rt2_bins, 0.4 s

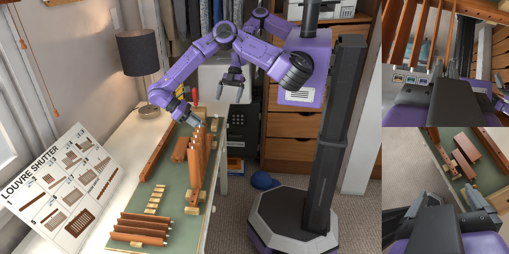R 371 78 201, 7 64 -77, 99 -12 -1, 94. L 390 376 215, -74 -17 -65, 22 -97 0, 16. Base. Camera 5 1208 746, 40 -77 -50, -91 -41 -9

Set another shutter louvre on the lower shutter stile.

0 128 128 128 128 128 128 0 150 155 160 137 88 127 213 128 128 128
